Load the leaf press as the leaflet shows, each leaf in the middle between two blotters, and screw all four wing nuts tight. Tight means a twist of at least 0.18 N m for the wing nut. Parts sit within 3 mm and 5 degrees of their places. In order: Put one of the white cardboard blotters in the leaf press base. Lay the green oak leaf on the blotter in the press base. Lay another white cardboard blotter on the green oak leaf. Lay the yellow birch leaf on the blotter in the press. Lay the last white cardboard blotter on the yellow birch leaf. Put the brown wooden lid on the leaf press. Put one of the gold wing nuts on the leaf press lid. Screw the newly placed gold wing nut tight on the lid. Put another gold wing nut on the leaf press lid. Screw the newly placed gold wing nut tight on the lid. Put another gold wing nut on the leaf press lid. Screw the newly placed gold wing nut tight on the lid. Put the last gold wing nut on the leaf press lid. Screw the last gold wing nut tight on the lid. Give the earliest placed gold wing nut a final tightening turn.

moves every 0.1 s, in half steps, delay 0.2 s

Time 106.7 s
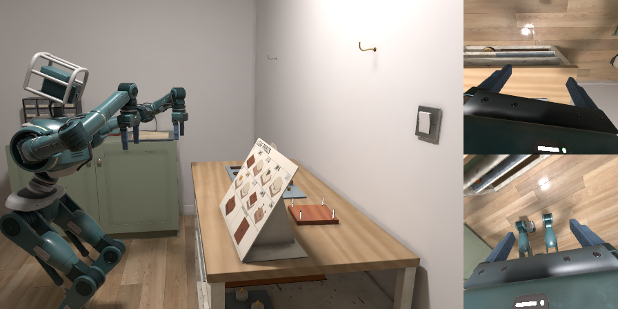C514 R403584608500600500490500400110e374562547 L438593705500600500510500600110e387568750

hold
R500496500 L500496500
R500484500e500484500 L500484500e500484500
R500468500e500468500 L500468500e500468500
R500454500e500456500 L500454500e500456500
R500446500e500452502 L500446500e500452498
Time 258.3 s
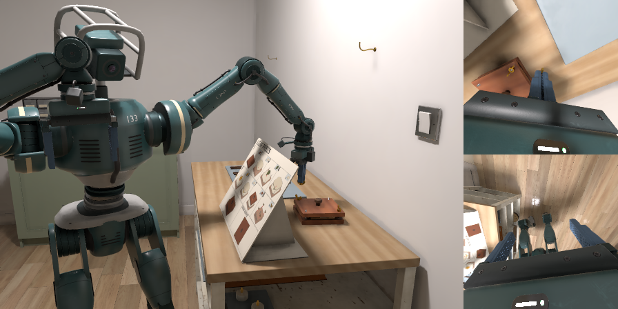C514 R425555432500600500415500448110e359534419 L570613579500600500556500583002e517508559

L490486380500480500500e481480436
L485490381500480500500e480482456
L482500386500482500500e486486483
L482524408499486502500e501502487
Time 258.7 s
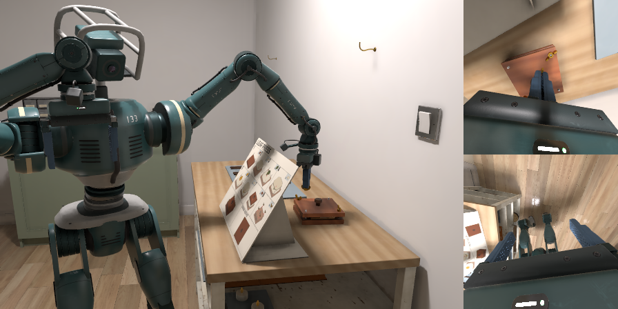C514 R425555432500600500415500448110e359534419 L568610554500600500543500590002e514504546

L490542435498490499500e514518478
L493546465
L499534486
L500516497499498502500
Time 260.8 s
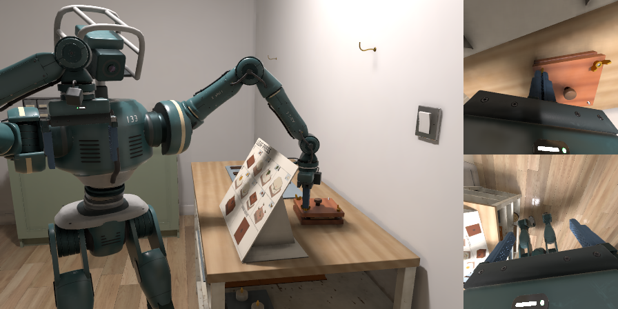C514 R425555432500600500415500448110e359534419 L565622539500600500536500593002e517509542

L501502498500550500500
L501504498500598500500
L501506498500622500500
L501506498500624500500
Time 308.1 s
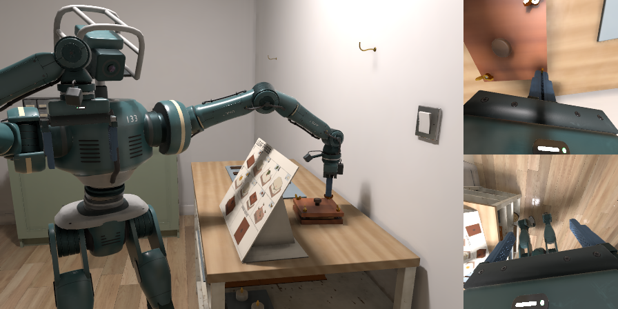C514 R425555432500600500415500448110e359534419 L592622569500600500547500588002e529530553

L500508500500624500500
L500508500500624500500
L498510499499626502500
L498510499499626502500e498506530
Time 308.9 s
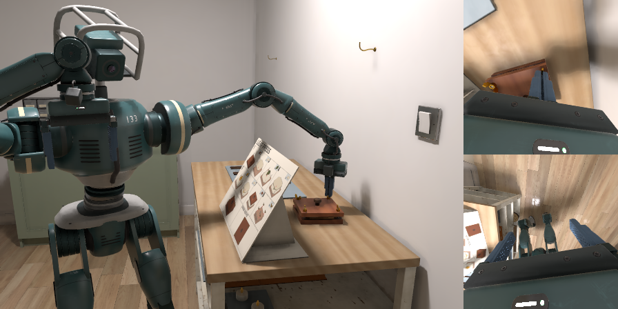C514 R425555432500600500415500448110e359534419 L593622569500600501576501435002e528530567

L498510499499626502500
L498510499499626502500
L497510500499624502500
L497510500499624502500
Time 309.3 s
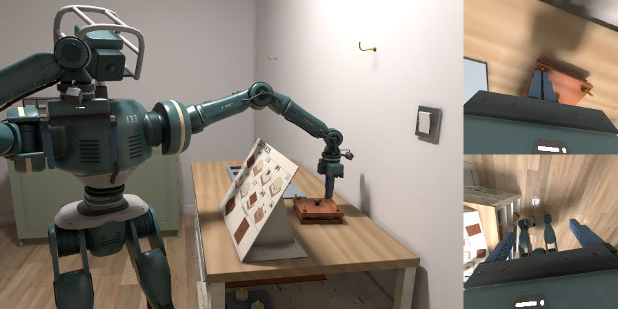C514 R425555432500600500415501448110e359534419 L593622568500600501497501400002e527532574

L497510500499626502500e497516524
L497510500499626502500
L499510502500624503500
L499510502502624501500
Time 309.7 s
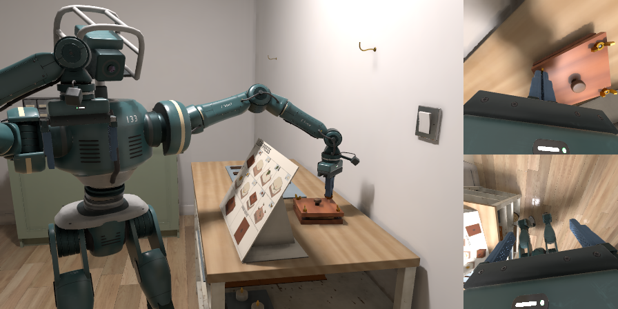C514 R425555432500600500415500448110e359534419 L592622568501600500420501440002e526534579

L499510502500624500500
L499510502500626500500
L499508502499626502500
L500504500499610502540
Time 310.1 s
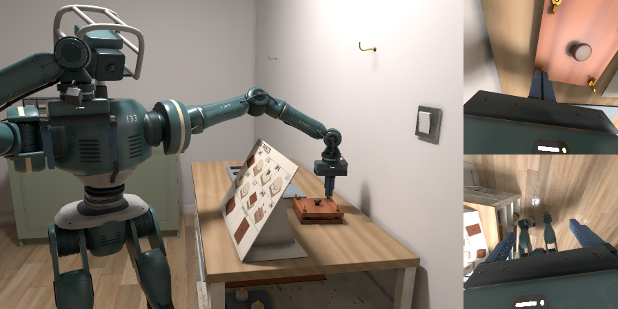C514 R425555432500600500415500448110e359534419 L592622568501600500403501523002e525538583

L502504501500526500500e501502498
L500502503500434500500
L499496502502386501500
L500496500500376500500
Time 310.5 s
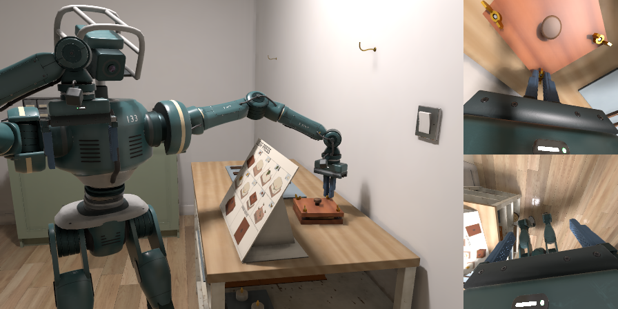C514 R425555432500600500415500448110e359534419 L592623569500600500422500563020e525539584

L500500500500376500500
L500500500500374500500
L500498500500374500500e504478474
L500498500500376500500
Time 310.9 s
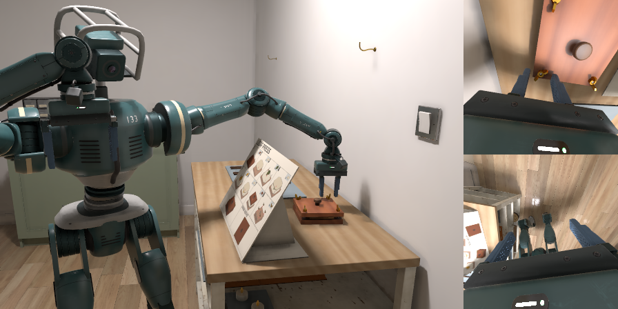C514 R425555432500600500415500448110e359534419 L592622568500600500402500480042e525536581

L500500500500376500500
L500500500500376500500
L499500502500376500500
L500500500500376500500
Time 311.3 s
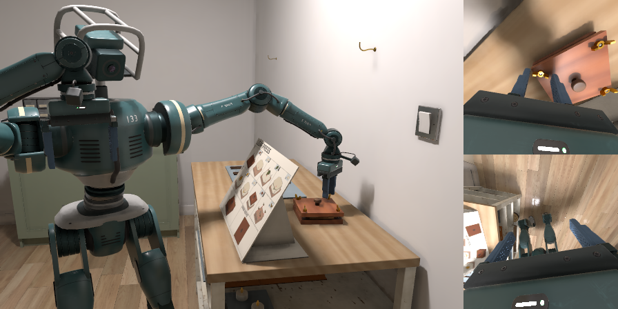C514 R425555432500600500415500448110e359534419 L592622568500600500454500411042e526532575

L500500500502376501500
L500500500502376501500e506490463
L500500500500376500500
L500500500500376500500
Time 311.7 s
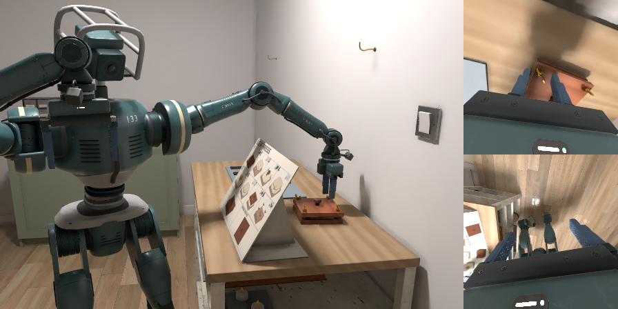C514 R425555432500600500415500448110e359534419 L593622568499600500540500408042e527530569

L500500500500376500500
L500500500502374501500
L500500500500374500500
L500500500500376500500
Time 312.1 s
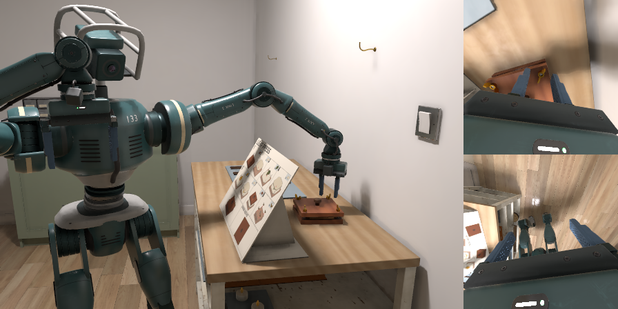C514 R425555432500600500415500448110e359534419 L593622569500600500596500474042e528529562

L501500498500376500500e504504459
L500500500502376501500
L500500500500376500500
L500500500500376500500
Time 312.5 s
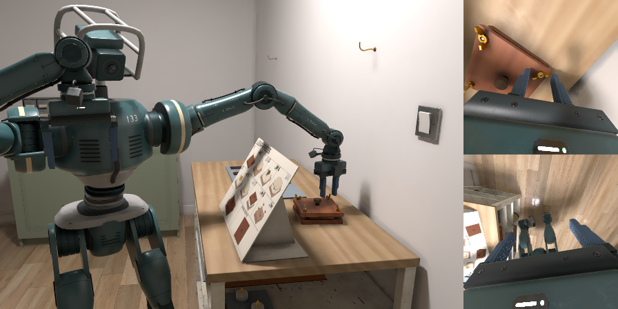C514 R425555432500600500415500448110e359534419 L593622569500600499581500559042e529530554

L500500500500376500500
L501500498500384500460
L500500500500426500460
L500500500500470500460
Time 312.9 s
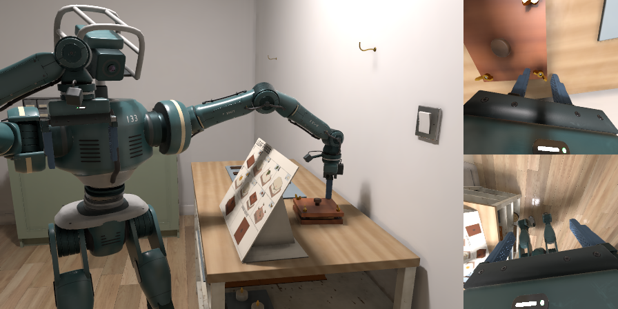C514 R425555432500600500415500448110e359534419 L592622569500600500505500600042e529531549

hold
hold
hold
hold
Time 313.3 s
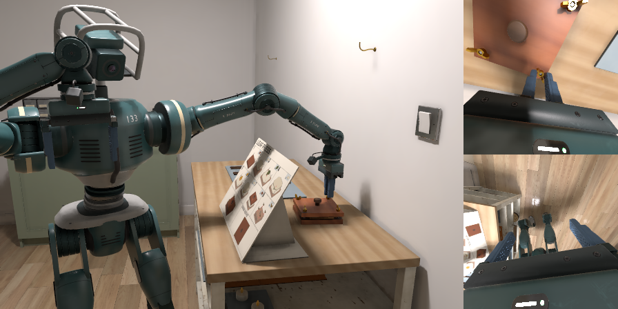C514 R425555432500600500415500448110e359534419 L592622569500600500482500598009e530532548

hold
hold
hold
L500502500500550500500
L500504500500600500500
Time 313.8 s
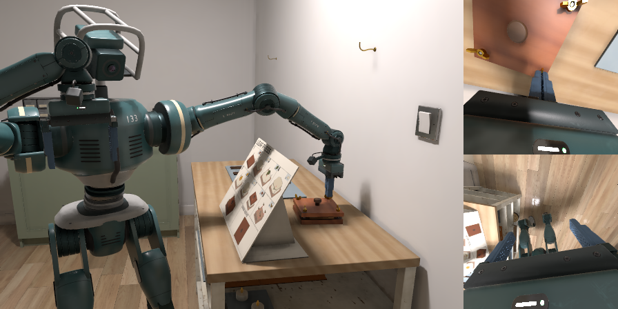C514 R425555432500600500415500448110e359534419 L592622569500600500483500598002e530532548

L500506500500624500500
L500508500500624500500e500498527
L500508500499624502500e498500527
L499508502499624502500
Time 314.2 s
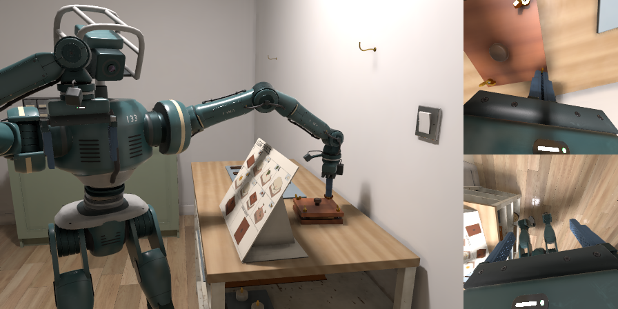C514 R425555432500600500415500448110e359534419 L593622569500600500557500582002e529530553

L499508502499624502500
L499508502500626500500
L500508500500626500500
L500508500500624500500
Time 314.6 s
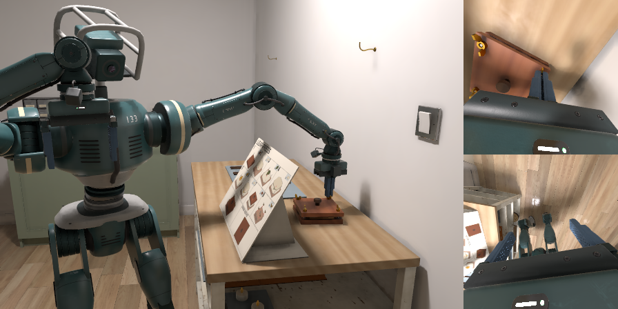C514 R425555432500600500415500448110e359534419 L593622569500600500600500507002e528529560

L500508500499624502500
L500508500499626502500
L500508500499626502500
L500508500497624500500e496510529
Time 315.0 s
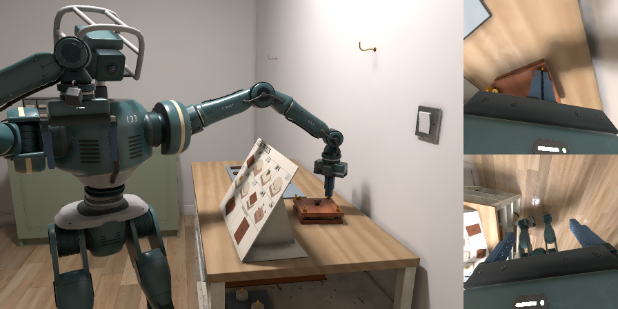C514 R425555432500600500415500448110e359534419 L593622568499600501568501427002e528530567

L499508502497624500500
L499508502499624502500
L499508502500626500500
L499508502500626500500
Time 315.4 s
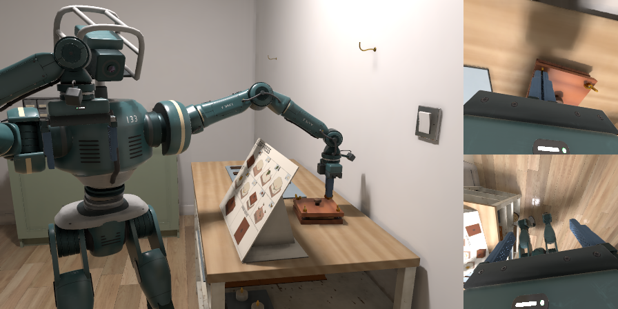C514 R425555432500600500415500448110e359534419 L593622568500600500486500401002e527532573

L499508502500624500500
L499508502499624502500
L499510502499626502500
L499510502499626502500e497518519
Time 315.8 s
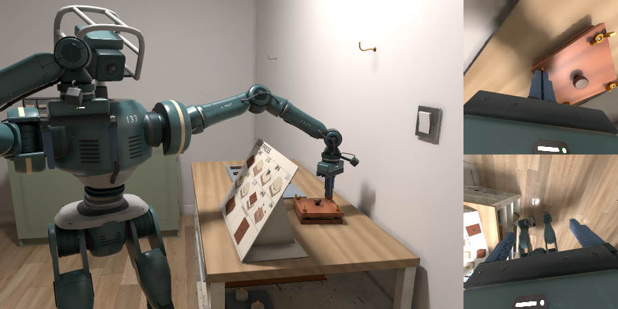C514 R425555432500600500415500448110e359534419 L592622568500600501414501449002e526535579

L499510502500624500500
L499510502500624500500
L500508503500626500500
L500506503500610500540
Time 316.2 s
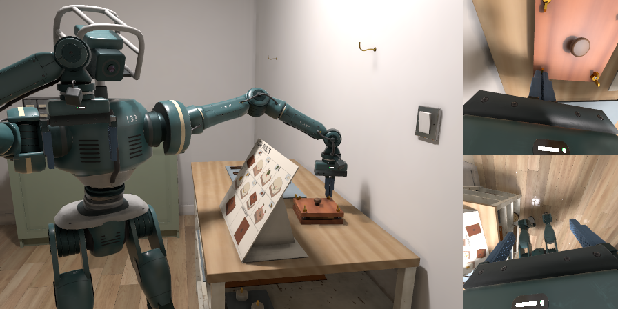C514 R425555432500600500415500448110e359534419 L592622568501600500406501535002e525538583

L499504502502526501500
L500504500500436503500
L498498499500386500500e504482483
L500496500500376500500
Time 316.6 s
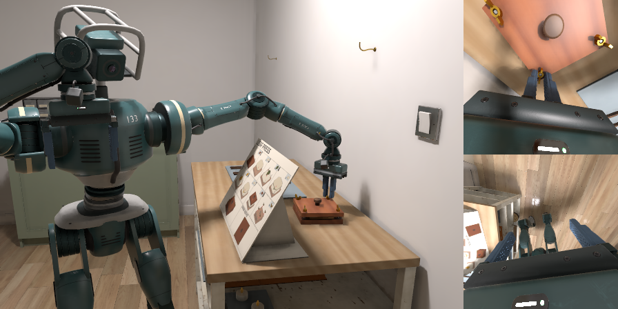C514 R425555432500600500415500448110e359534419 L592623569500600500417500555024e525540584

L500496500500376500500
L500498500500376500500
L500500500500376500500
L500500500500376500500e505482473
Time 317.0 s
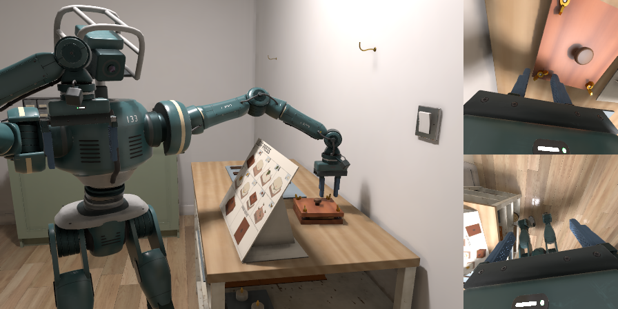C514 R425555432500600500415500448110e359534419 L592622568500600500404500470042e525536581

L502500501500378500500
L502500501502378501500
L499500502502376501500
L500500500501384498460
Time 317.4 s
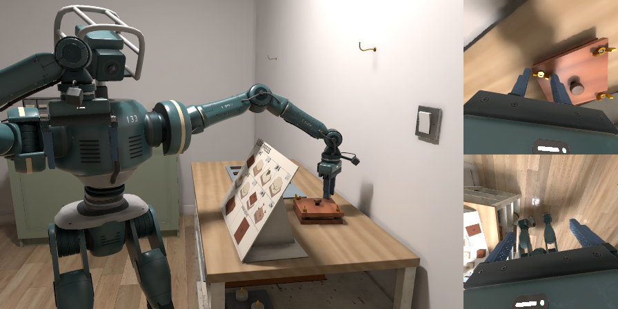C514 R425555432500600500415500448110e359534419 L593622568499600500462500407042e526533575

L500500500501426498460
L500500500500470500460
hold
L500500500500500500464
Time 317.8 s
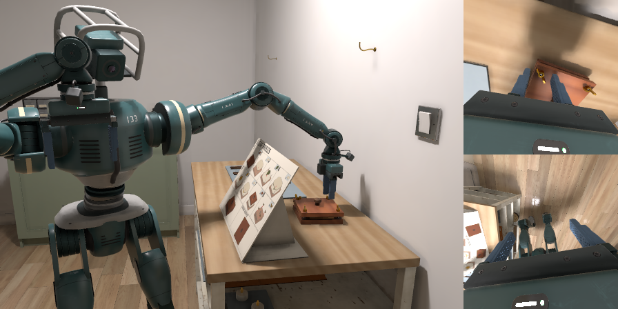C514 R425555432500600500415500448110e359534419 L593622569500600500517501401036e527531572

hold
hold
hold
hold
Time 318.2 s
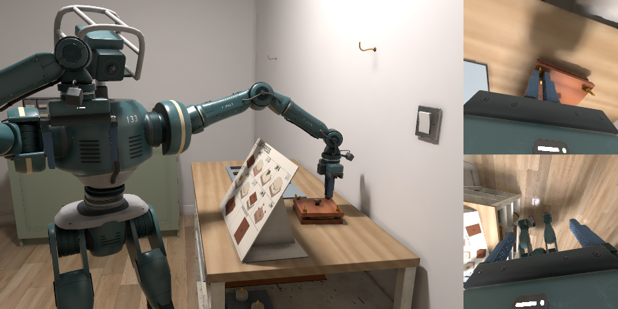C514 R425555432500600500415500448110e359534419 L593622568500600500517500401003e527531572

hold
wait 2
L498516499500500500508
L498530499
L497530500
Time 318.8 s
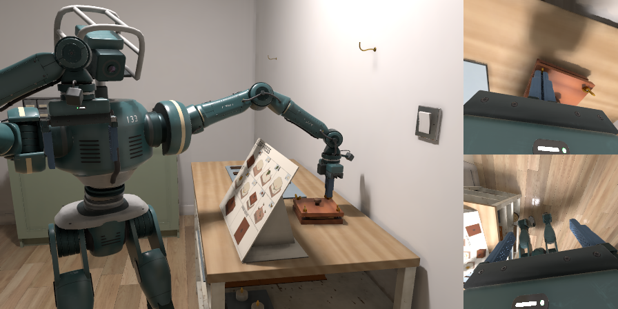C514 R425555432500600500415500448110e359534419 L593623568500600501517501401003e527531572

L497528500499506502500
L497528500499530502500
L497528500499556502500
L497528500500572503500
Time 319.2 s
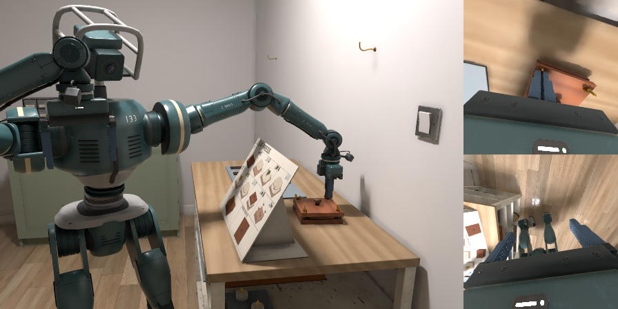C514 R425555432501600500415501448110e359534419 L593623568501600501509501400003e527532572

L498528499500576503500
L498528499499576502500e501516514
L498528499497578503500
L498528499497578503500
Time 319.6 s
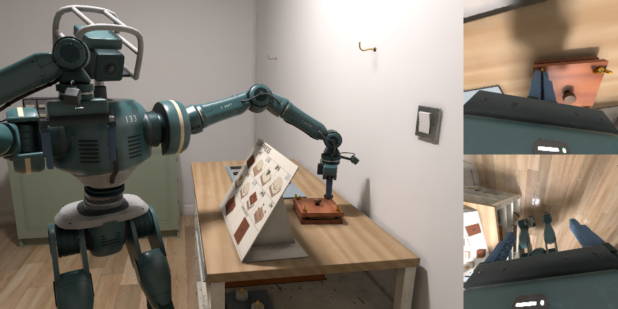C514 R425555432501600500415501448110e359534419 L593623568501600501459501409003e527534575

L497528500499578502500
L498528499499578502500
L498528499499574502500
L498528499499548502500
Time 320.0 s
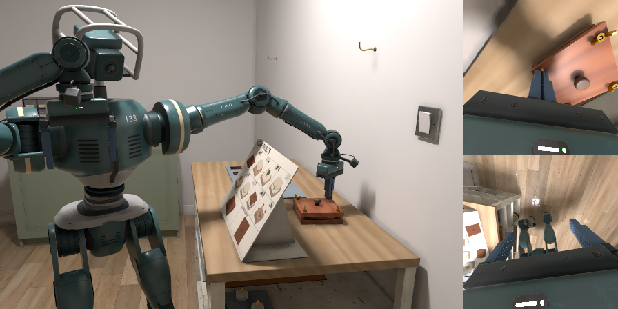C514 R425555432501600500415501448110e359534419 L592623568501600501418501442003e526535578

L498528499499522502500
hold
L498528499499504502508
L497526500499502502500
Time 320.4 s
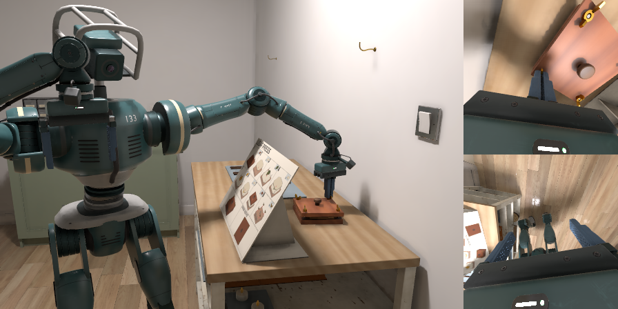C514 R425555432501600500415501448110e359534419 L592623568501600501408501460003e526536579

L497520500499496502500
L497514500499492502500
L497506500
L497500500499498502517
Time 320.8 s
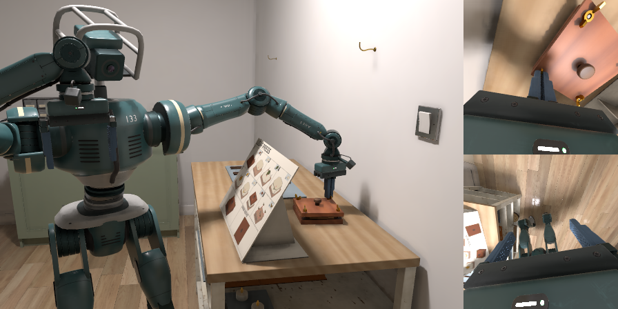C514 R425555432500600500415501448110e359534419 L592623568501600501409501458003e526536580

hold
L498500499
hold
L500498500
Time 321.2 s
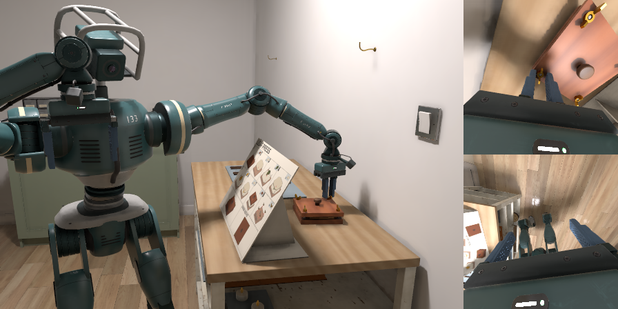C514 R425555432500600500415500448110e359534419 L592623568500600500410500457020e526535580

L500488500
L497474497
L480458496
L456450499500498500500
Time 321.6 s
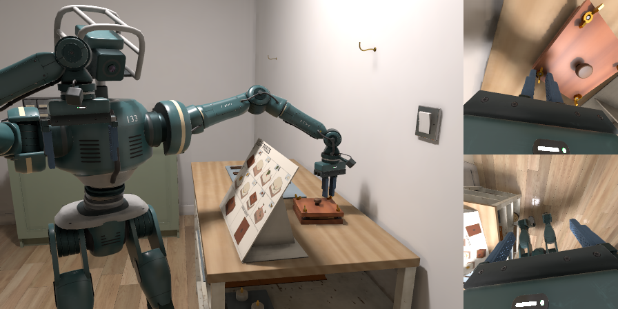C514 R425555432500600500415500448110e359534419 L592621568500600500410500457020e525533580

L426456499500496500500
L404472501500494500500
L400488503502494501500e446420504
L411498502502496501500e457440497
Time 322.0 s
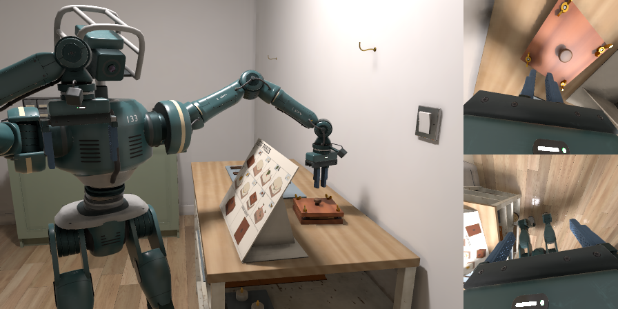C514 R425555432500600500415500448110e359534419 L578612568501600500411501455020e516517582

L439510500e476468497
L464518498499498502500e490490499
L486518498
L496514499
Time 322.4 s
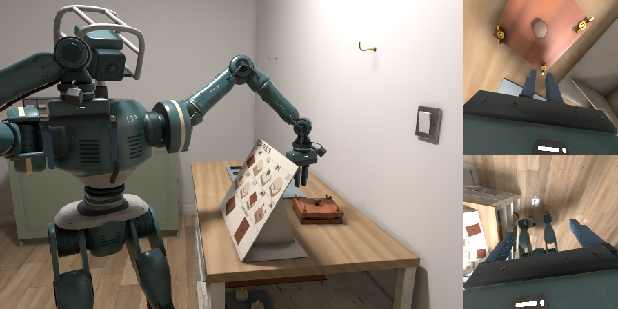C514 R425555432500600500415500448110e359534419 L564613568501600500412501453020e510508582

L498508499
L500504500
hold
hold
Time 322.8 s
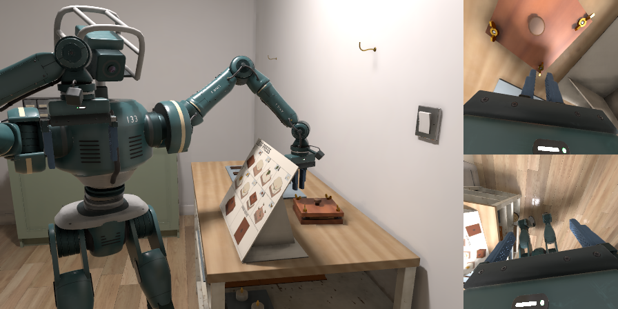C514 R425555432500600500415500448110e359534419 L564615568500600500412500452020e511509582

L500508500
L500516497500498500500
L500526497
L500532500
L502526501
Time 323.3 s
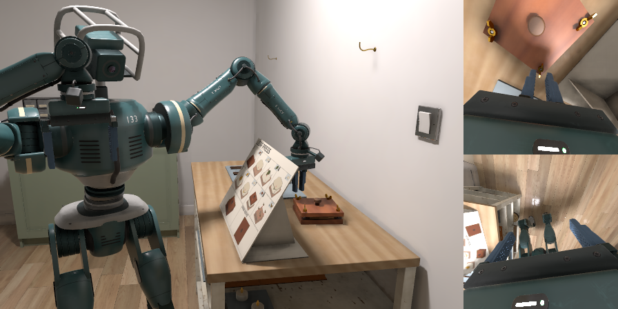C514 R425555432500600500415500448110e359534419 L564618568500600500412500452020e512511582

L501516498
L501506498
hold
hold
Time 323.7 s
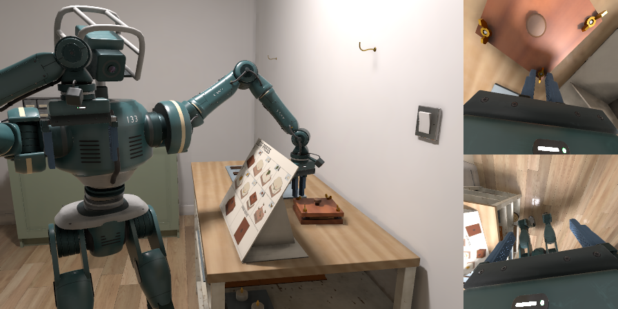C514 R425555432500600500415500448110e359534419 L564622568500600500412500452020e514513582

L500500500500500500480
hold
hold
hold
hold
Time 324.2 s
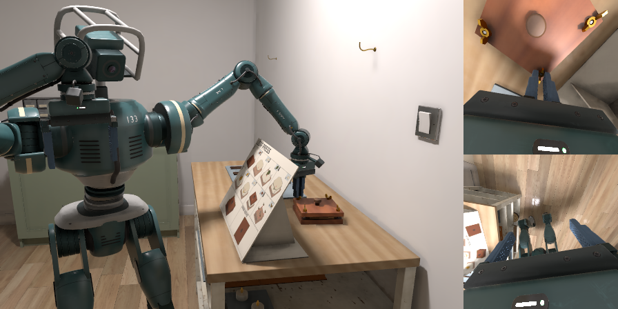C514 R425555432500600500415500448110e359534419 L564622568500600500412500452003e514513582

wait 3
L500516500500500500509
L500530500
L500532500
L500526500500504503509
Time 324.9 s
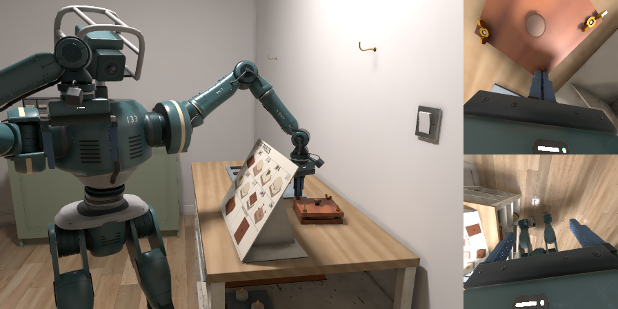C514 R425555432501600500415501448110e359534419 L564623568501600500412501452003e515514582

L500526500500530503500
L499526502499556502500
L499526502499572502500
L500524500499574502500
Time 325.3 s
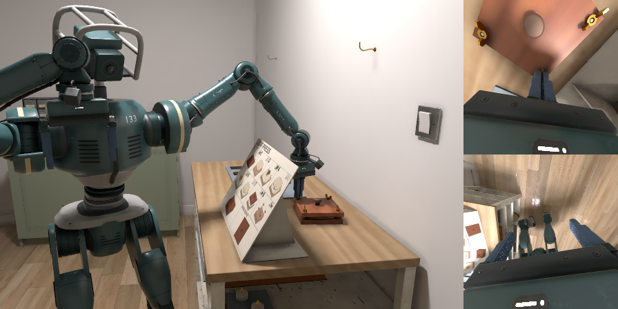C514 R425555432501600500415501448110e359534419 L564623568500600501407501463003e514515584

L500524500499576502500
L500524500500576500500
L500524500500576500500
L500524500500572503500
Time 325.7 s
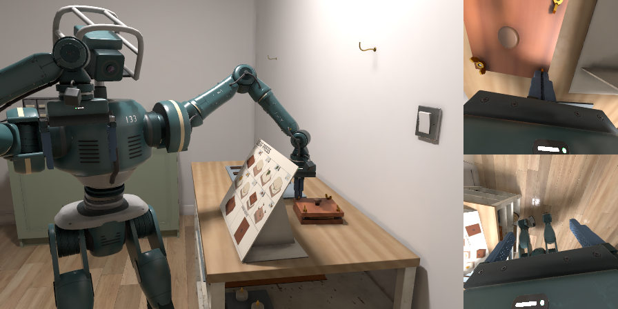C514 R425555432501600500415501448110e359534419 L564623568501600500401501514003e513518589

L500524500500548503509
hold
hold
hold
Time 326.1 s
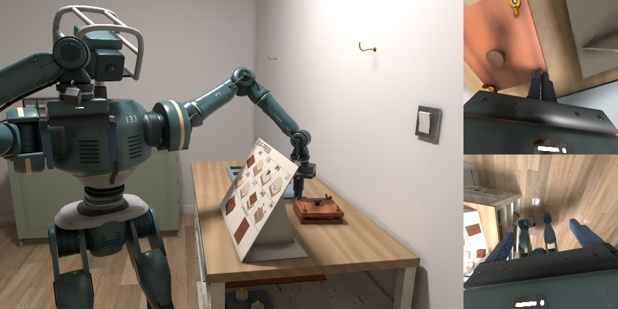C514 R425555432501600500415501448110e359534419 L564623568501600500413500550005e513520591

L500524500500504500509
hold
hold
L502516501500484503500
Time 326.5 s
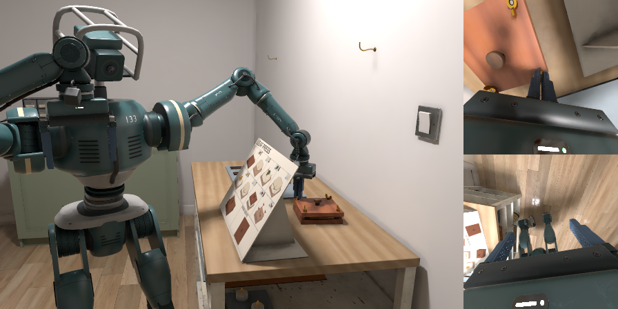C514 R425555432501600500415501448110e359534419 L564623568501600500414501551005e513519591

L502510501499470502500
L502504501499476502500
L502498501500490500516
hold
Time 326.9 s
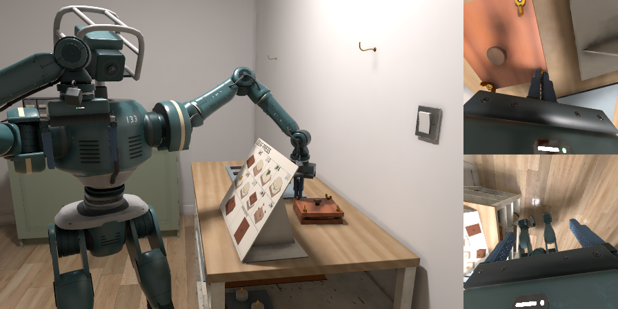C514 R425555432500600500415500448110e359534419 L564623568500600500408500539004e513519591

hold
hold
L500498500
L500490500
